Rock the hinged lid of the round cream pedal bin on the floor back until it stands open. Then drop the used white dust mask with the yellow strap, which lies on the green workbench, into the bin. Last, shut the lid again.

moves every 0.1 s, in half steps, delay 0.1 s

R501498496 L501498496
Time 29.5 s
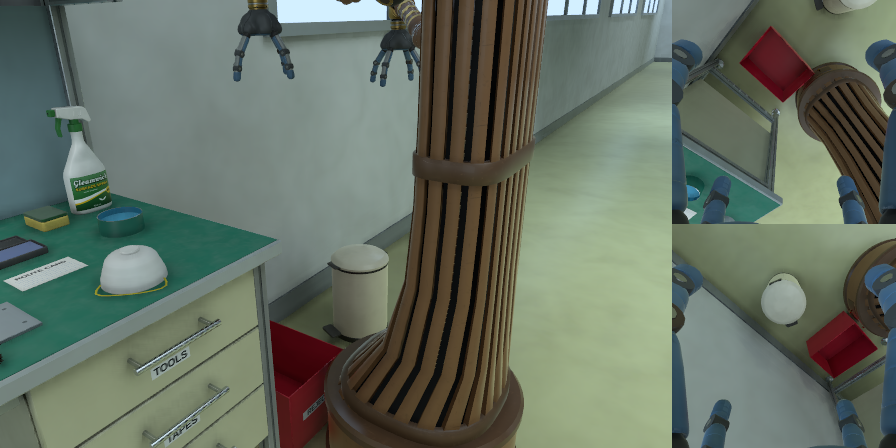C521 R557549761500600500442500418195t500390679i609500679m500609679r391500679e579512665 L443531664500600500557500582196t500610679i610500679m500390679r390500679e536474620

Rt500509504i495500502m500495502r505500502
Rt500544512i477502509m500477509r523501509
Rt500583508i450504512m499450512r550502512
Rt500610488i439505510m499439510r561503510
Rt500595472i444504503m499444503r556503503
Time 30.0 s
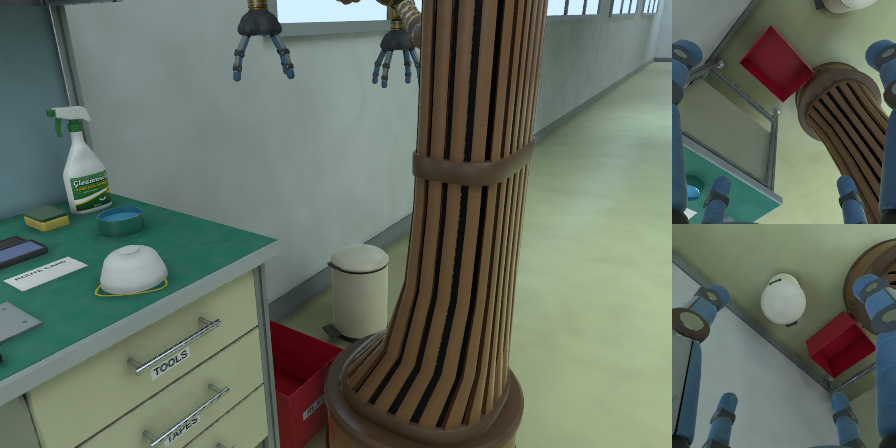C521 R557549761501600500442500418141t500431691i591502687m500591687r409501687e579512665 L443531664500600500557500582196t500610679i610500679m500390679r390500679e536474620

Rt500557474i465502499m500465499r535502499
Rt500522486i490501499m500490500r510501500
Rt500506495i497500499m500497499r503500499
Rt500495503i493498490m500493490r507499490
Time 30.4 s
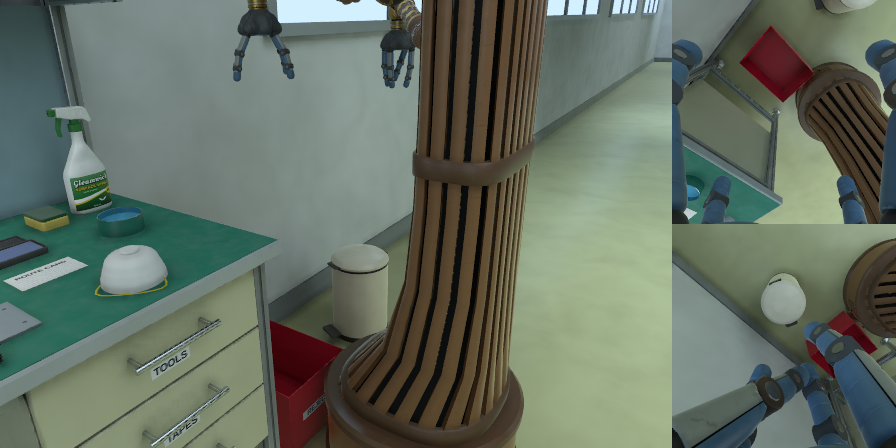C521 R557549761501600500442500418000t500524664i538505690m499538690r462503691e579512665 L443531664500600500557500582196t500610679i610500679m500390679r390500679e536474620

Rt500488508i487496469m501488469r513497468
Rt500483511i495495449m501496449r504497449
Rt500481512i505496455m501503455r495498455
Rt500481513i511498471m501496465r490499471
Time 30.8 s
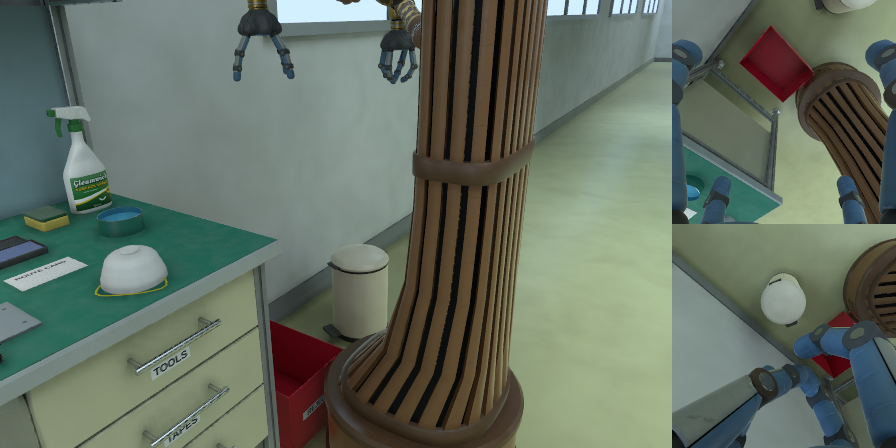C521 R557549761501600500442500418000t500521665i523502662m499534670r476501662e579512665 L443531664500600500557500582196t500610679i610500679m500390679r390500679e536474620

Rt500490506i505500489m500505490
Ri504500496m500504496r496500496
Rm500504496
R500500498r499500499 L501502496
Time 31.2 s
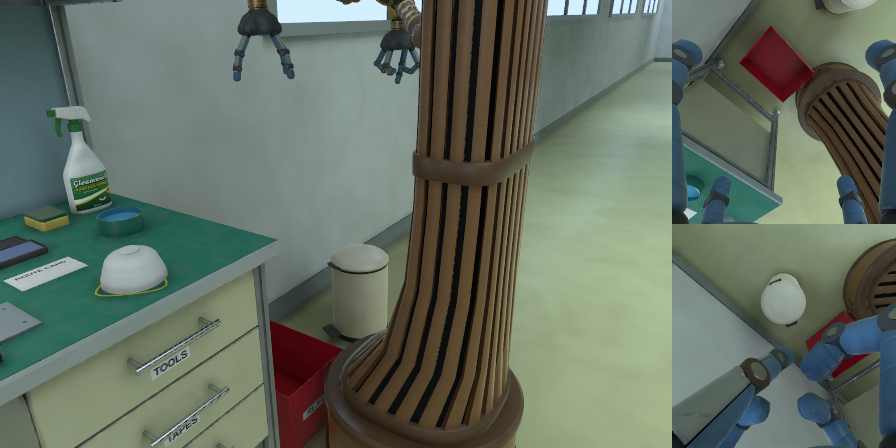C521 R557549761501600500442500418013t500500679i532500633m500533635r467500633e579512665 L443531664500600500557500582196t500610679i610500679m500390679r390500679e536474620

R500506498e501508504 L501508496e498508502
R501516496e501520504 L500518498e497518503
R501526496e501530504 L500526498e497528503
R500534498e501536504 L501534496e497536503
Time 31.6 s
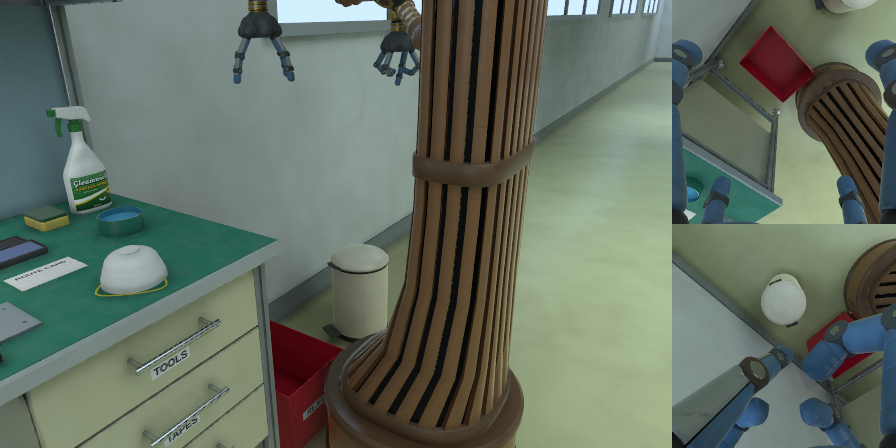C521 R557552761501600500442500418015t500500679i534500632m500535632r466500632e579515665 L443534664500600500557500582196t500610679i610500679m500390679r390500679e536476619

R500542498e499540504 L501542496e498540502
R501548496e500542500 L501550496e496544499
R501548496e500540500 L501550496e496544499
R501542496e502540502 L501544496e498540502
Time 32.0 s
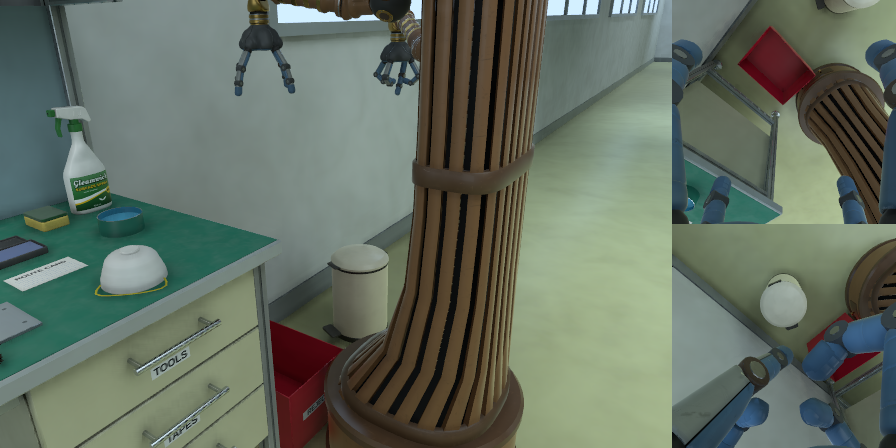C521 R557561761500600500442500418015t500500679i534500632m500535632r466500632e579523664 L443543664500600500557500582196t500610679i610500679m500390679r390500679e536485619

R501538496e501540504 L501538496e497538503
R500538498e501540504 L501538496e498540502
R500536498e501538506 L500538498e497540503
R500536498e501540504 L500538498e497538503
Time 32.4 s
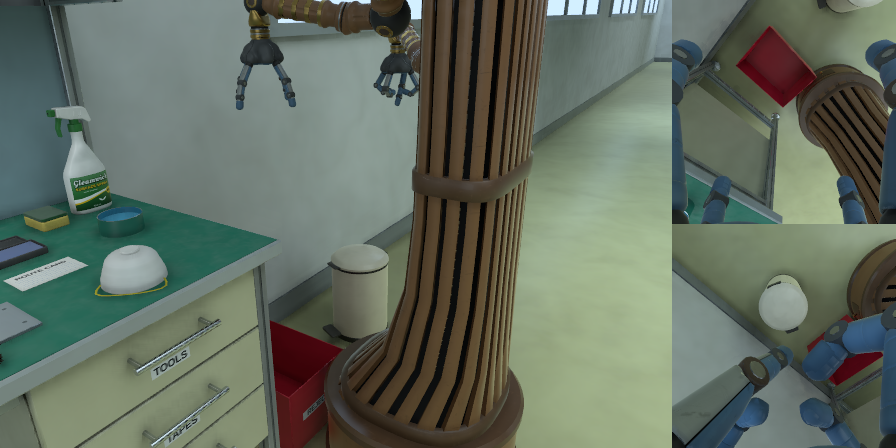C521 R557571761500600500442500418015t500500679i534500632m500535632r466500632e579533664 L443553664500600500557500582196t500610679i610500679m500390679r390500679e536494619

R501538496e499540504 L501540496e498540502
R501538496e501540504 L501540496e498540502
R500538498e501540504 L501540496e498540502
R500536498e501540504 L501538496e497538503
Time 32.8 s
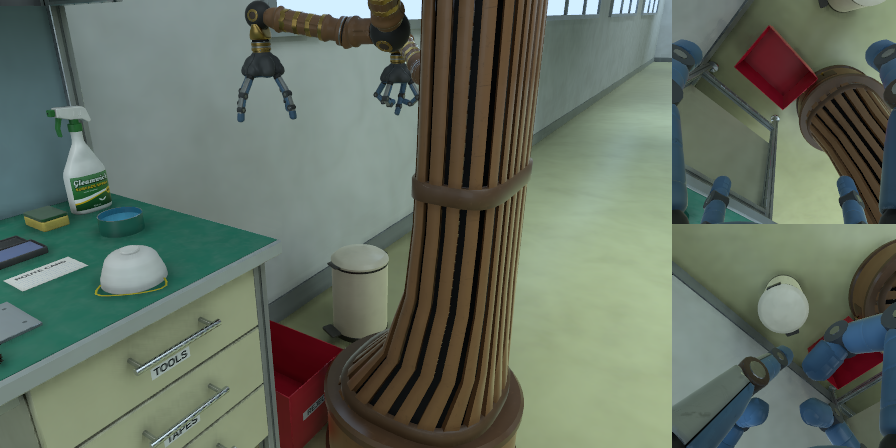C521 R557580761501600500442500418015t500500679i534500632m500535632r466500632e579542664 L443562664500600500557500582196t500610679i610500679m500390679r390500679e536504619

R499538496e501540504 L500538498e498540502
R501540496e501540504 L500540498e496540501
R500538498e501540504 L501538496e497538503
R500536498e501540504 L501536496e497538503
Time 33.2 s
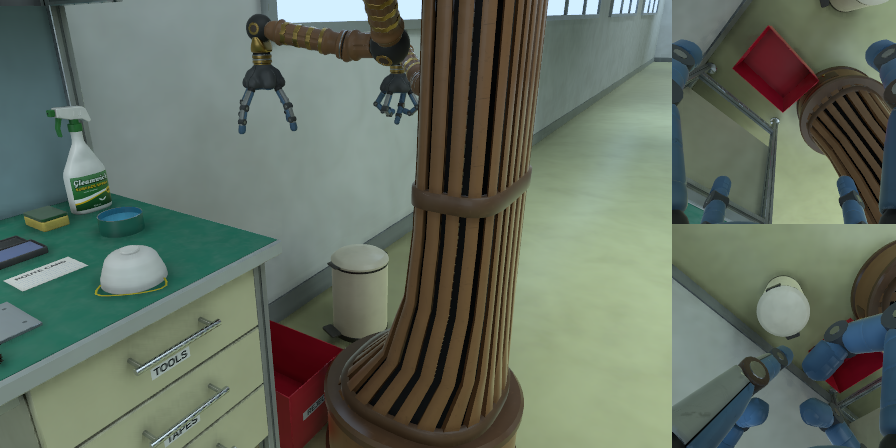C521 R557590761501600500442500418015t500500679i534500632m500535632r466500632e579553664 L443573664500600500557500582196t500610679i610500679m500390679r390500679e536515619

R500538498e499540504 L500540498e498540502
R501538496e499540504 L500540498e498540502
R501538496e501540504 L501538496e498540502
R500538498e501540504 L501538496e498540502
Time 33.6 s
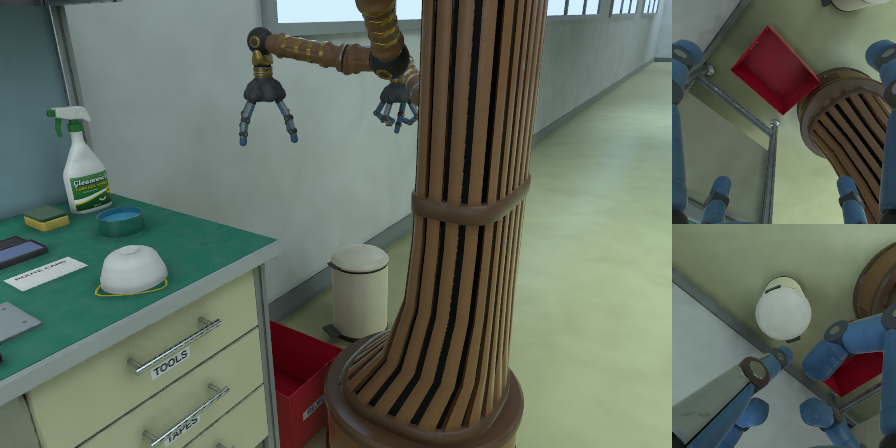C521 R557599761501600500442500418015t500500679i534500632m500535632r466500632e579562664 L443581664500600500557500582196t500610679i610500679m500390679r390500679e536524619

R500540498e501540504 L500540498e498540502
R500540498e501540504 L500540498e498540502
R500534498e501540504 L499536496e497538503
R500524498e500538508 L499526496e499534506
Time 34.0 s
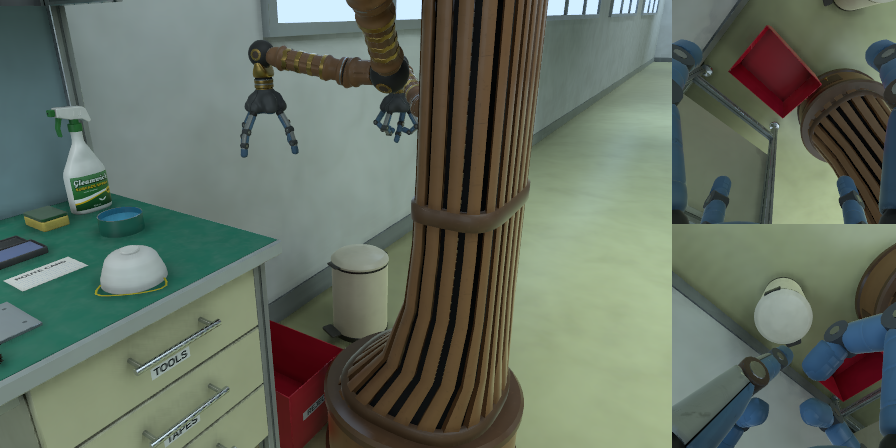C521 R557609761501600500442500418015t500500679i534500632m500535632r466500632e579571664 L443591664500600500557500582196t500610679i610500679m500390679r390500679e536533619

R501516496e501526506 L500516498e499524506
Re501510504 L500508498
hold
hold
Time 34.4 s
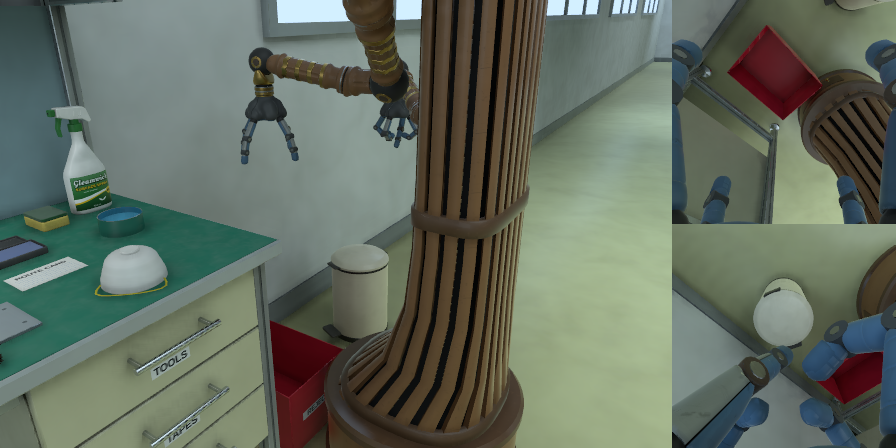C521 R557612761501600500442500418015t500500679i534500632m500535632r466500632e579575665 L443594664500600500558500582196t500610679i610500679m500390679r390500679e536536620

hold
R497500497500504500500 L500498490t500499500i499500500m500501500r501500500
R493498494500510500500 L498494481t500493500i493500500m500507500r507500500
R491496494500512500500e508498508 L497494477t500488500i488500500m500512500r512500500
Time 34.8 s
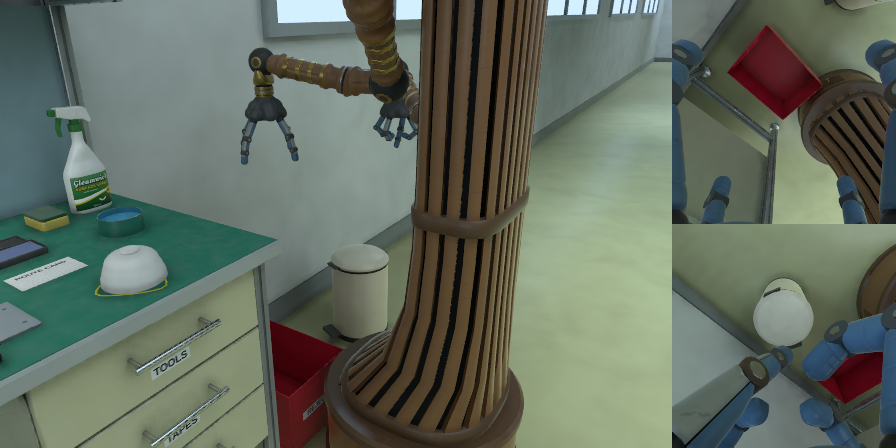C521 R557612761501600500441500419015t500500679i534500632m500535632r466500632e579575665 L442594663500600500557500582196t500610679i610500679m500390679r390500679e536536619

R489496495500512500500e526496514 L499496477t500489500i488500500m500512500r512500500
R491498494498514500500e535494516 L497496475t500492500i496500500m500504500r504500500
R488498491498520500500e541492519 L494490464i496500500m500504500r504500500e507488508
R480498489496526501500e542490522 L492486453t500498502i487500502m500513502r513500502e513472517
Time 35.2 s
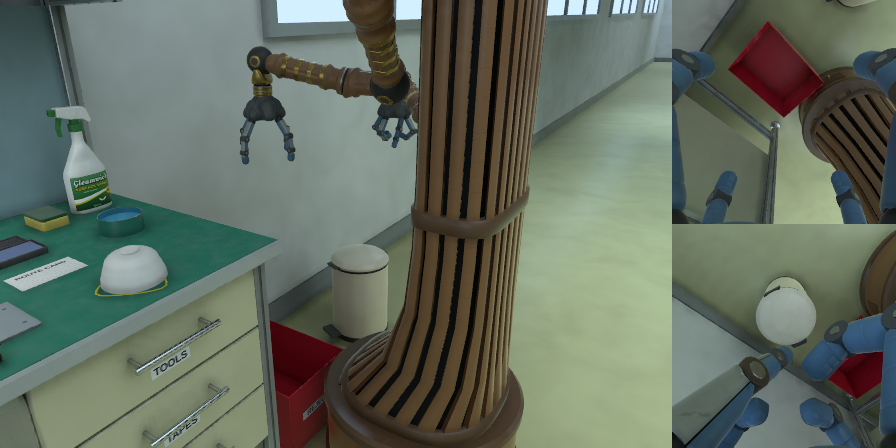C521 R554611760501600499432500427015t500500679i534500632m500535632r466500632e586574667 L442593658500600500558500582174t500596679i598500679m500402679r402500679e537537619

R478498487496530501500e538488523 L491484449t500504500i499500500m500501500r501500500e514468521
R474498486496536501500e534488524 L487482438t500500499i500500499m500500499r500500499e508472518
R465496484496548501500e531486527 L483476420t500489501i486500501m500514501r514500501e505466524
R457494480494558499500e526486530 L478474405t500498499i502500499m500498499r498500499e500462529
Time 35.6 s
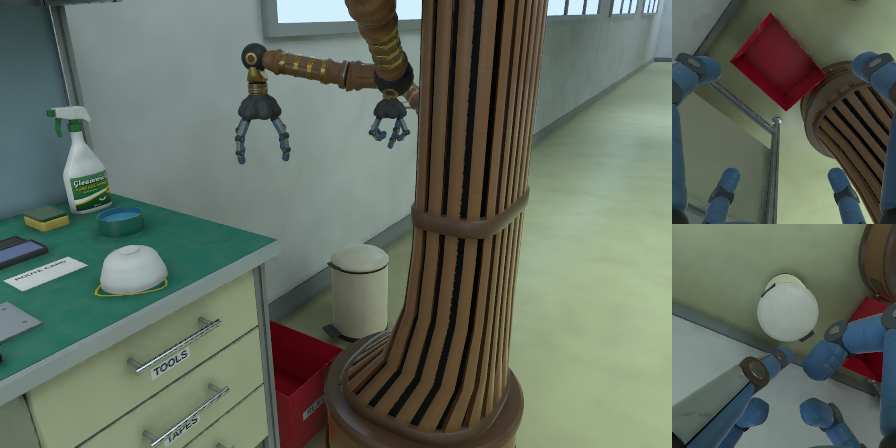C521 R550611758501600497418499443015t500500679i534500632m500535632r466500632e591572670 L440589648500600501558499582171t500597680i593500680m500407680r407500680e540532622

R454494477494562499500e520486531 L475474400e489460532
R449494479495562497500e512486529 L474472398t500505499e477466530
R449492480497562495500e504486530 L474470398e468464532
R449492480497564495500e499488531 L474470398e462466531
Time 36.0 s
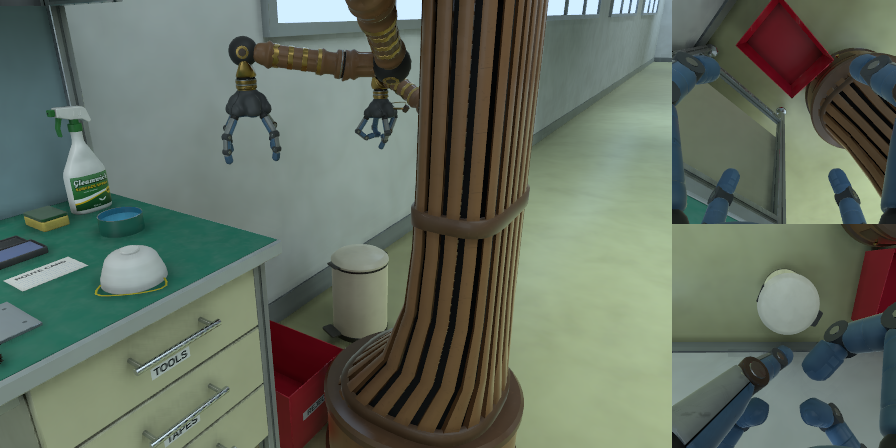C521 R538611753501600492400501492015t500500679i534500632m500535632r466500632e595569677 L434583624500600501558499582169t500595679i594500679m500406679r406500679e536522630

R449494480499564494500e497488532 L478474395e456466531
R451494483500562490500e496484536 L481482391e450484522
R451492479500562490500e495482540 L479484393e438478523
R452492477502564490500e496482538 L477484392e427480523
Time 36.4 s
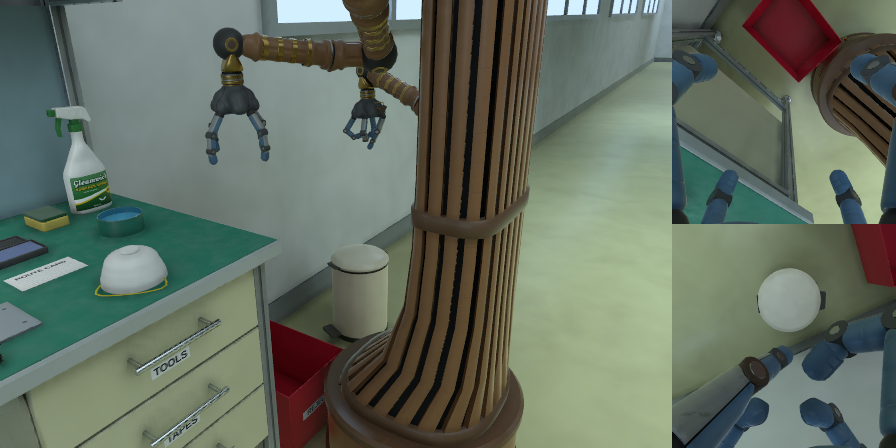C521 R527610749505599491409508540015t500500679i534500632m500535632r466500632e595566684 L429578601500600501558499582170t500595679i595500679m500405679r405500679e524516636

R454496477504564491500e489486532 L477486392e419488515
R453498479506562491500e482488527 L477490390e409482514
R451494479508562490500e479488528 L477492390e405494503
R452492477510562490500e477486530 L477494392e401506492
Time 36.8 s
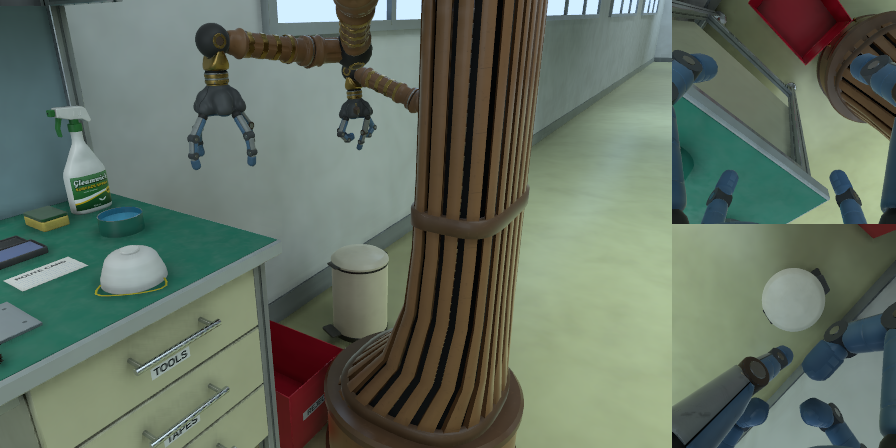C521 R518609745508599491434512574015t500500679i534500632m500535632r466500632e592564689 L425575580500600501558499582170t500595679i595500679m500405679r405500679e509514638

R452494477512562490500e475488527 L475498392e389490492
R452496477514562491500e472486526 L475498390e385496483
R450498477516560493500e470486524 L476498386
R450498477516560493500e468488524 L478498387e389520455
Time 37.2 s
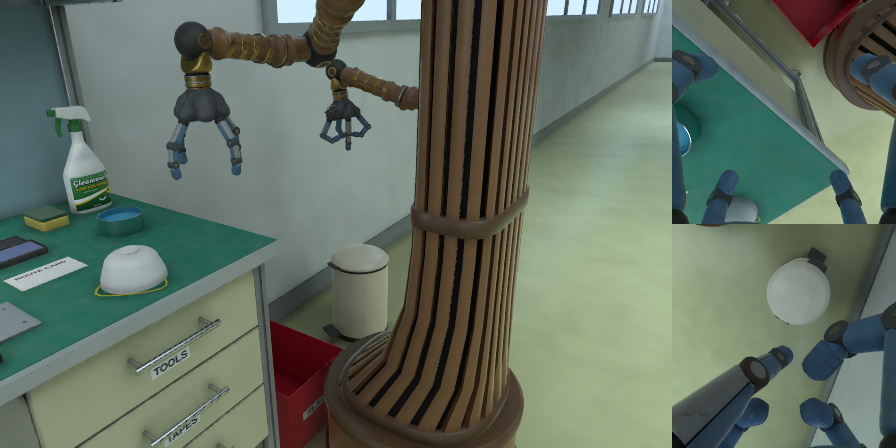C521 R505608740514599496483506598015t500500679i534500632m500535632r466500632e585560696 L418575554501600501558499582170t500595679i595500679m500405679r405500679e478515633

R452496477517562496500e464488523 L479496391e382488459
R454496477519562496500e463488518 L481494393e388488452
R453496479521560497500e461488518 L478494395e387478446
R453496479523558499500e461486520 L476498394e391478439
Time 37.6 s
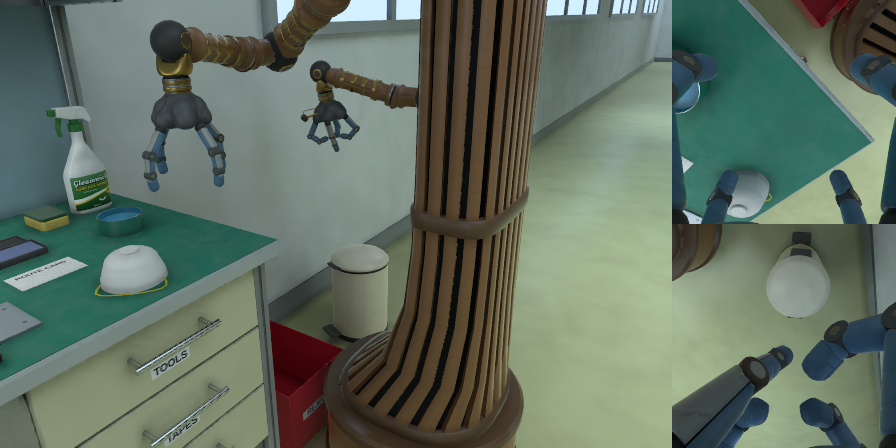C521 R496608736518598502524494597015t500500679i534500632m500535632r466500632e579559699 L414574533501600501558499582170t500595679i595500679m500405679r405500679e458514625

R452494477525558499500e460482522 L475498392e402496425
R454494475524558501500e457478525 L477498390e414512415
R458494476522554501500e457474527 L477496392
R464494480520546500500e459472530 L478494397
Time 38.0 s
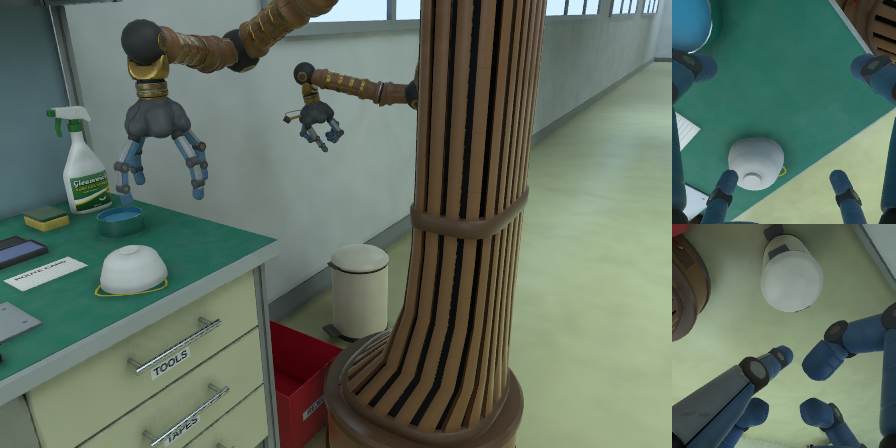C521 R484607732523597512567476570015t500500679i534500632m500535632r466500632e568554705 L408573506501600501558499582170t500595679i595500679m500405679r405500679e430513602

R471494485514534501500e464474525 L483496402
R482496490510522502500e474482517 L487498413
R493496494504512501500e486490509 L488496436
L491496459
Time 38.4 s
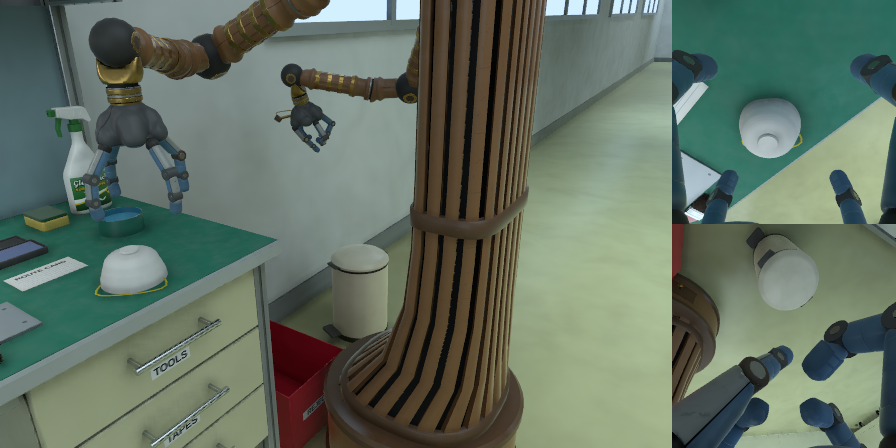C521 R478606729526595516581469549015t500500679i534500632m500535632r466500632e563550709 L404573486501600501557498582170t500595679i595500679m500405679r405500679e419514585

L496498483
hold
hold
L502498500
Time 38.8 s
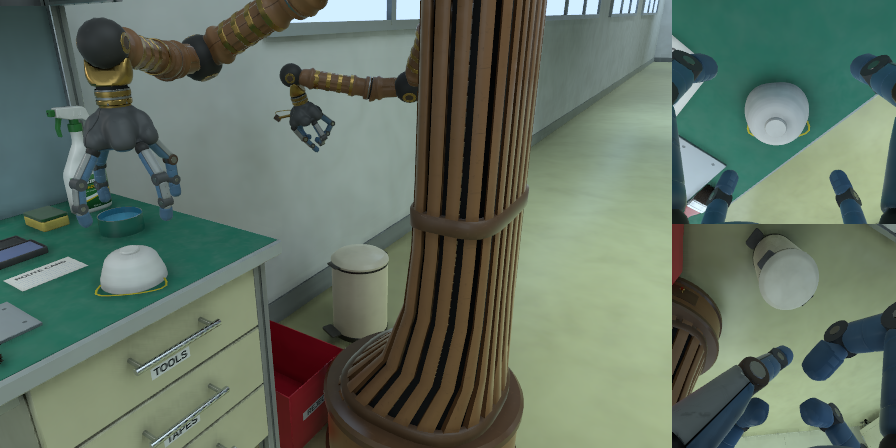C521 R478606729526595515582470549015t500500679i534500632m500535632r466500632e563550709 L403573482501600500558499582170t500595679i595500679m500405679r405500679e418514583

L502498498
hold
R504498499 L504498499
L504498499
hold
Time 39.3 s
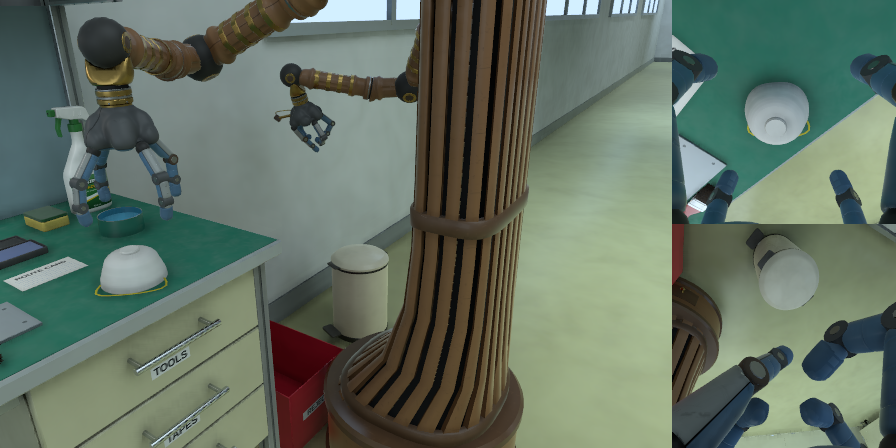C521 R478606729526595515582470549015t500500679i534500632m500535632r466500632e564550709 L403573482501600500557500582170t500595679i595500679m500405679r405500679e418515583

L502498498
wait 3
R502500500 L502498500
R502504500
R502506498e497504505 Le498504502
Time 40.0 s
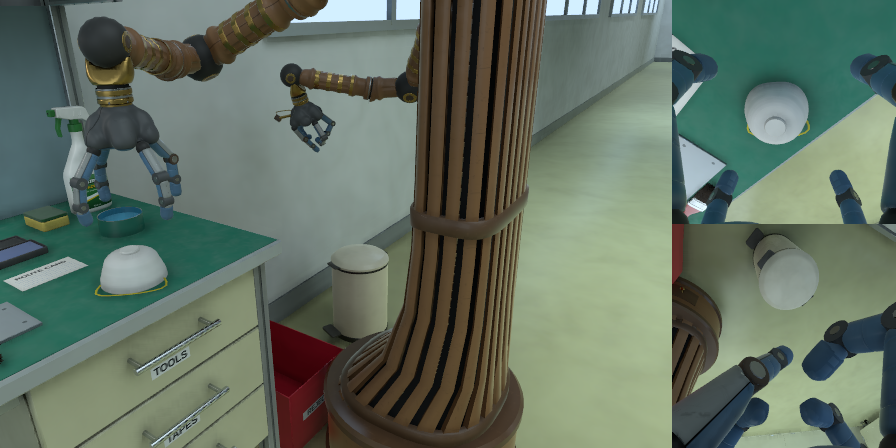C521 R479606729526595515582470549015t500500679i534500632m500535632r466500632e564550709 L403572482501600500557500582170t500595679i595500679m500405679r405500679e418514583

R502508498e497508505 L502498498
R502510500e495512503 Le496508501
R502514498e496512501
R502516498e496514501 Le498510502
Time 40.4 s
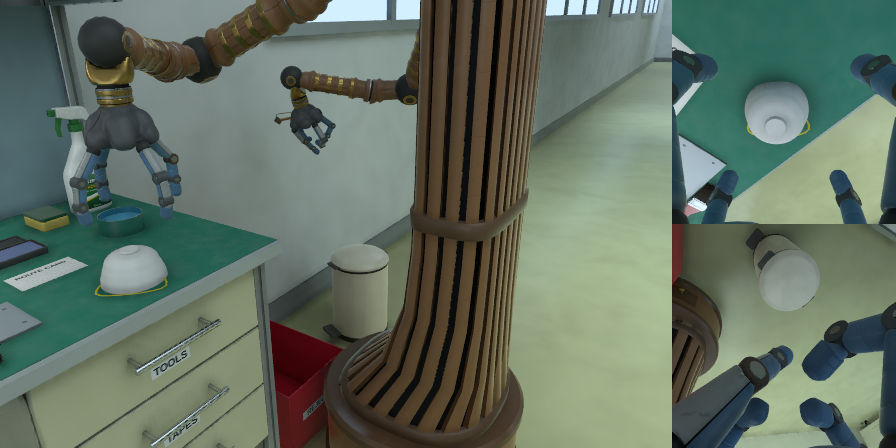C521 R479610729526595515582470549015t500500679i534500632m500535632r466500632e564553710 L403572482501600500557500582170t500595679i595500679m500405679r405500679e417516583

R502516500e496516501 Le496510501
R502520500e496520501 Le496512501
R502522498e496522501 Le496512501
R502524498e496524501 Le494514501
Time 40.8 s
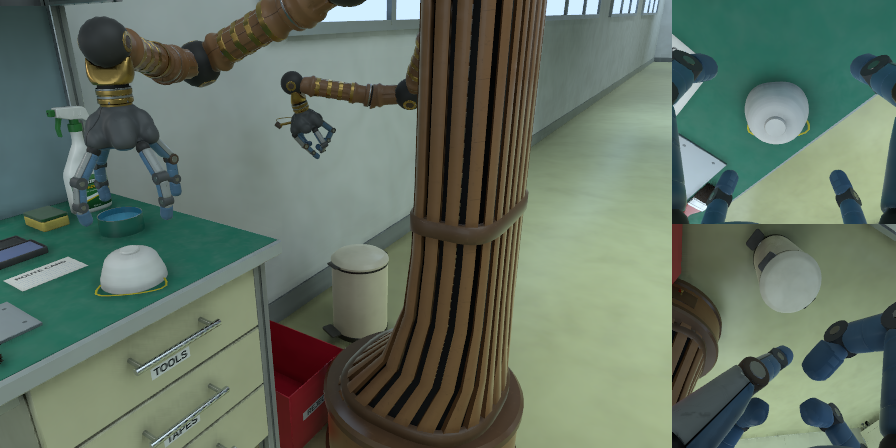C521 R479614729526595515582470549015t500500679i534500632m500535632r466500632e564557710 L403572482500600500557500582170t500595679i595500679m500405679r405500679e416519583

R502526500e496526501 Le494514501
R502528500e496528501 L502498500e494516501
R502530498e496530501 Le494516499
R502532498e496532501 Le492518498
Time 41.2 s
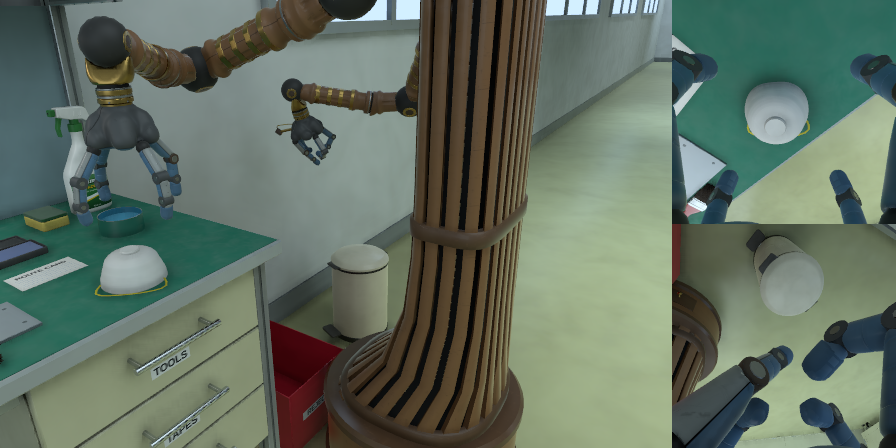C521 R479621729526595515582470549015t500500679i534500632m500535632r466500632e564564710 L403572482500600500558500582170t500595679i595500679m500405679r405500679e414522582

R502532500e496532501 L502498498e492518498
R502534500e496534501 Le492518498
R500536498e496536501 Le492518498
R500538498e496538501 Le492520498
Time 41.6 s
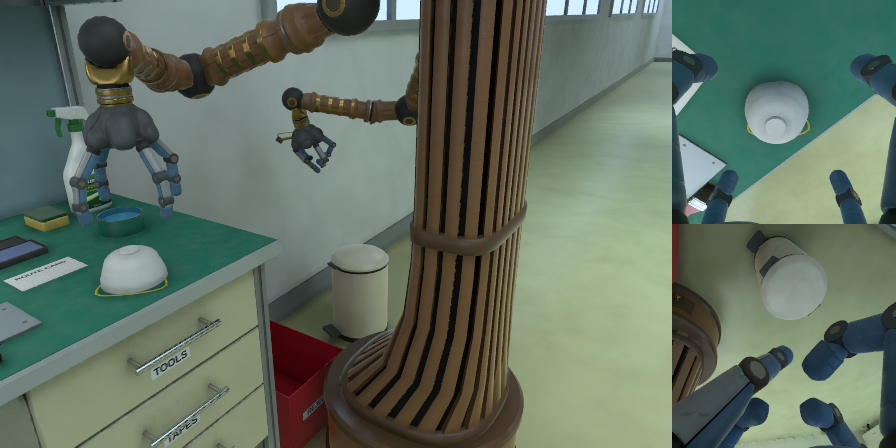C521 R479628729526595515582470549015t500500679i534500632m500535632r466500632e564570710 L403572482500600500558500582170t500595679i595500679m500405679r405500679e413525582

R502538500e496538501 Le492520498
R502540500e496540501 Le492518498
R502542498e496540501 Le490520498
R502542498e496542499 Le491520496
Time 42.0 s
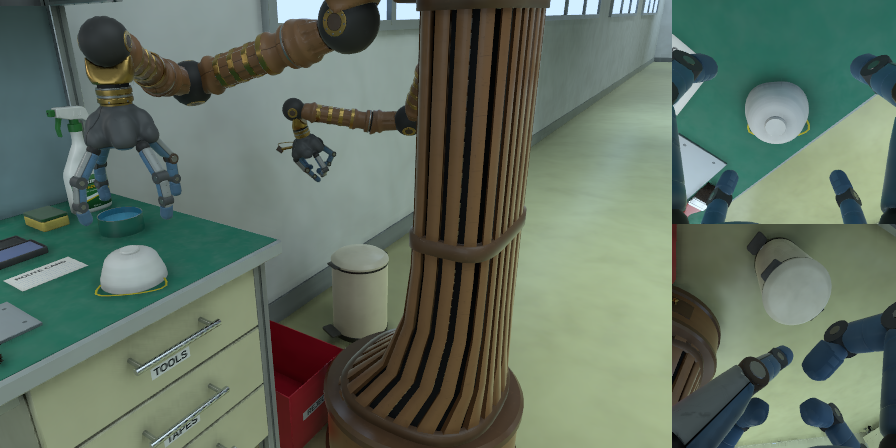C521 R479637729526595515582470549015t500500679i534500632m500535632r466500632e564579710 L403572482500600500558500582170t500595679i595500679m500405679r405500679e410529581

R502542500e496542499 Le493520496
R502542500e496540499 Le493518496
R502544498e496540499 Le493518496
R502546498e496540499 Le493518496
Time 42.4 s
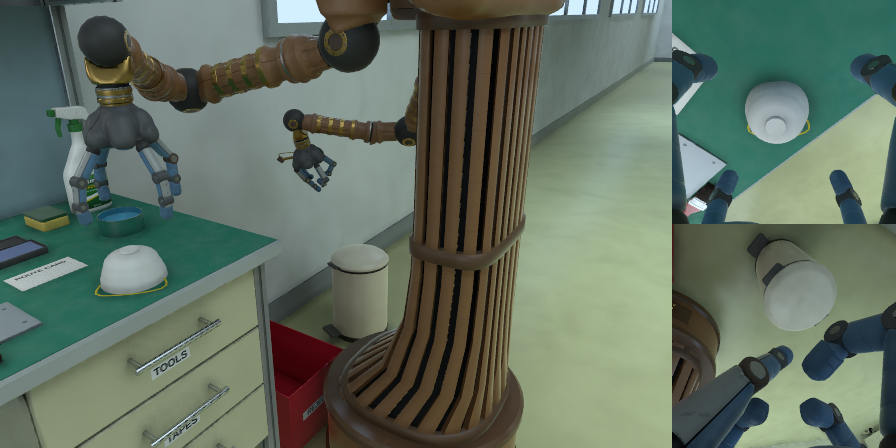C521 R479648729526595515582470549015t500500679i534500632m500535632r466500632e564591709 L403572482500600500557500582170t500595679i595500679m500405679r405500679e408534579

R502544500e496540499 Le493518496
R502538500e496538501 Le493518496
R502538498e496538501 Le493518496
R502540498e496540501 Le495516497
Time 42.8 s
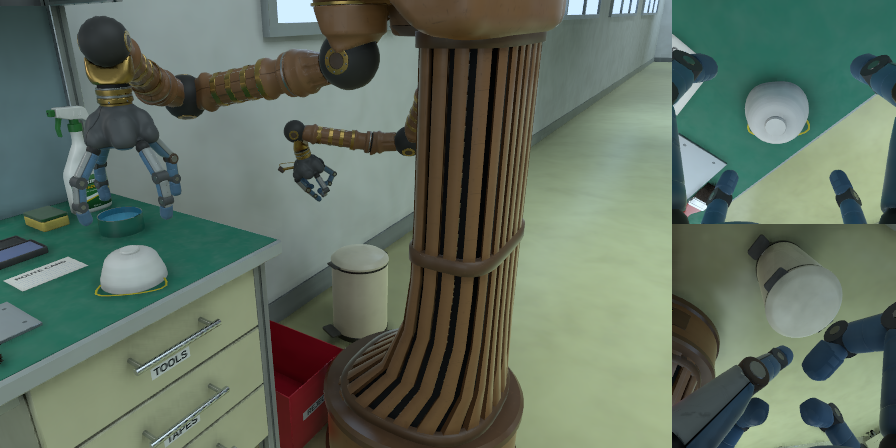C521 R479658729526595515582470549015t500500679i534500632m500535632r466500632e564600709 L403572482500600500558500582170t500595679i595500679m500405679r405500679e406538578

R502540500e496540501 Le495516497
R502540500e496540501 Le495518497
R500540500e496540501 Le495518497
R500540498e496540501 Le495518497
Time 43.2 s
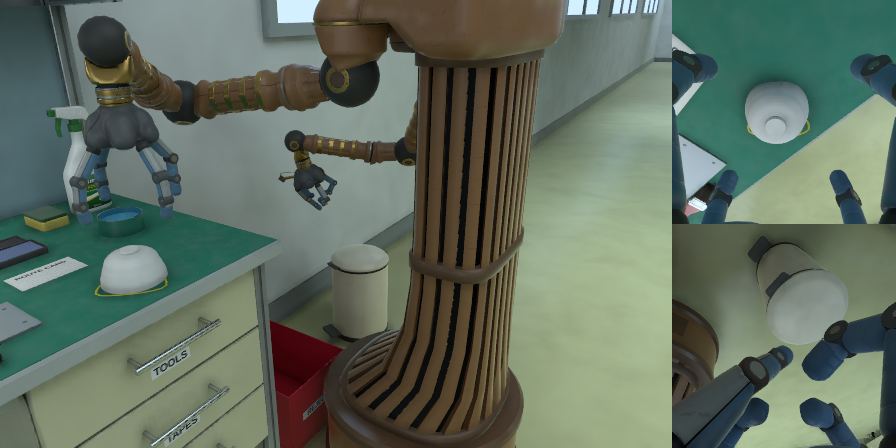C521 R479666729526595515582470549015t500500679i534500632m500535632r466500632e564607709 L403572482500600500557500582170t500595679i595500679m500405679r405500679e405540577

R502538498e496540501 Le495516497
R502540500e496540499 Le495516497
R502540500e496540499 Le497516497
R502538500e496538501 Le497516497
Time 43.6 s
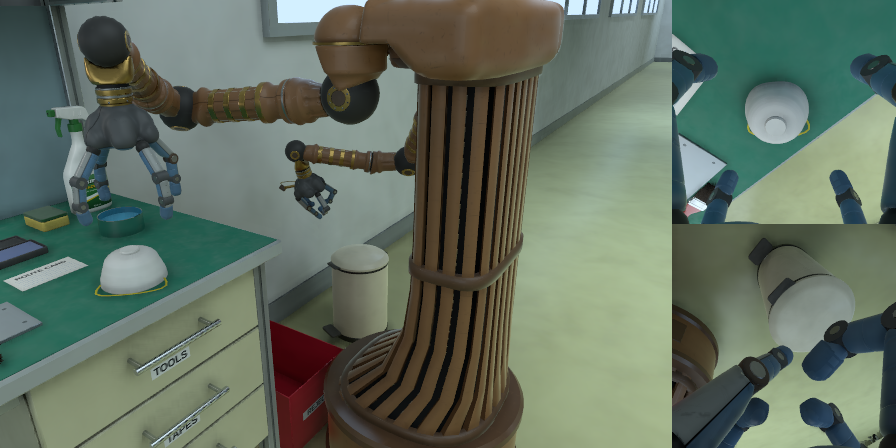C521 R479676729526595515582470549015t500500679i534500632m500535632r466500632e564618709 L403572482500600500557500582170t500595679i595500679m500405679r405500679e403544575

R502538500e498538502 Le497514497
R502540500e496540501 Le498510500
R500540498e496540501 Le498508500
R500536498e496540501 Le500508500
